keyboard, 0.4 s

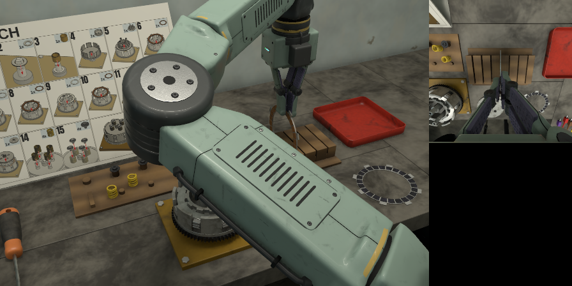R 123 412 716, 1 100 1, 93 -1 37, 1. Base. Camera 538, -1 57 82, 100 3 0

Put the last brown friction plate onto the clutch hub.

> a1 r28 s1 x1
